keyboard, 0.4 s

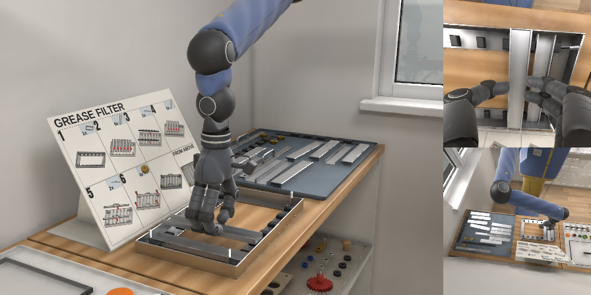R -15 448 956, -1 100 0, -47 0 -88, 26, tips 0 -25 159, 15 24 160, -15 24 160. Base. Camera 488, 0 28 96, 100 1 0

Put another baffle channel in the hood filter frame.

> f9 x15
